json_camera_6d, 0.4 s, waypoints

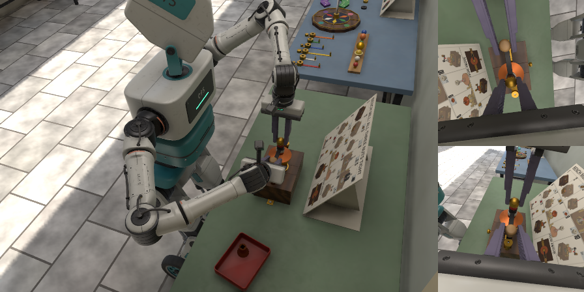R 182 50 1191, 36 -15 92, 92 22 -33, 29. L 213 -23 1228, 8 71 70, -91 -24 34, 27. Base. Camera 1093, -8 -70 -71
{"right": {"position": [0.182, 0.050, 1.191], "rotation": [0.150, -0.964, -0.220, 0.920, 0.217, -0.325], "gripper": 0.029}, "left": {"position": [0.213, -0.023, 1.228], "rotation": [-0.408, 0.668, -0.622, -0.909, -0.235, 0.344], "gripper": 0.027}, "base": [0.000, 0.000, 0.000]}

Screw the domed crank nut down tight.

{"right": {"position": [0.182, 0.050, 1.191], "rotation": [0.150, -0.964, -0.220, 0.920, 0.217, -0.326], "gripper": 0.029}, "left": {"position": [0.213, -0.023, 1.228], "rotation": [-0.596, 0.602, -0.531, -0.798, -0.375, 0.471], "gripper": 0.015}, "base": [0.000, 0.000, 0.000]}
